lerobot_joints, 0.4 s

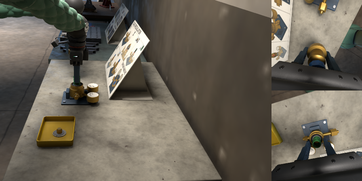R joints -30 125 24 126 109 -65 67, 606 -369 99, 0 0 -100, 33 94 0, 44. L joints 91 15 -81 103 93 -99 162, 662 -151 139, 0 0 -100, -96 28 0, 59. Torso joints 555. Camera 305 -1374 534, 46 79 -42, 88 -47 8
{"right_j1.pos": -30.2, "right_j2.pos": 124.7, "right_j3.pos": 24.1, "right_j4.pos": 125.6, "right_j5.pos": 109.0, "right_j6.pos": -64.8, "right_j7.pos": 67.2, "right_grip.pos": 40, "left_j1.pos": 91.3, "left_j2.pos": 14.8, "left_j3.pos": -80.7, "left_j4.pos": 103.1, "left_j5.pos": 92.8, "left_j6.pos": -98.9, "left_j7.pos": 162.3, "left_grip.pos": 53, "t1.pos": 555.5}

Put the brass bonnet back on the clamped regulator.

{"right_j1.pos": -22.5, "right_j2.pos": 119.9, "right_j3.pos": 21.5, "right_j4.pos": 125.7, "right_j5.pos": 110.4, "right_j6.pos": -71.1, "right_j7.pos": 63.4, "right_grip.pos": 40, "left_j1.pos": 91.4, "left_j2.pos": 14.7, "left_j3.pos": -80.7, "left_j4.pos": 103.1, "left_j5.pos": 92.9, "left_j6.pos": -99.0, "left_j7.pos": 162.3, "left_grip.pos": 41, "t1.pos": 555.4}
